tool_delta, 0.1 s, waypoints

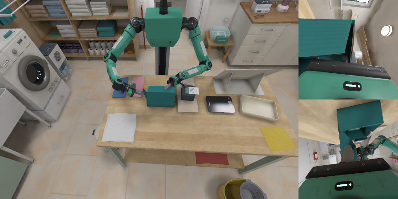R -103 954 744, 86 50 -6, 7 0 100, 0. L 83 887 728, -64 -16 -75, 1 -98 20, 2. Base. Camera 1988, -4 81 58, 100 5 0

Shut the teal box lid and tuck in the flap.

R486518524500500500500 L500500501500502499498 B500500500
